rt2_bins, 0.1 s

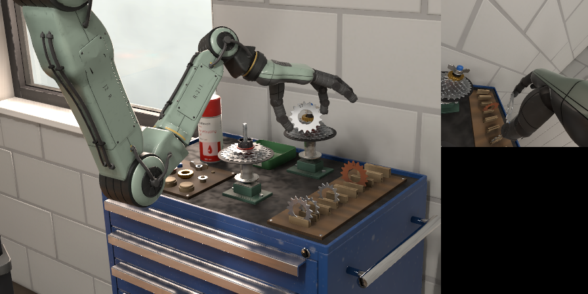R 647 149 198, 33 -9 -94, 89 -31 34, 100, tips 18 9 148, 27 95 150, 5 161 140, -19 155 133. Base. Camera -190 -1109 656, 42 85 -33, 89 -46 -5

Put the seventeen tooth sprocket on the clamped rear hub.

0 125 132 130 120 129 137 68 128 128 128 128 128 128 128 128 128 128 128 128 128 128 128
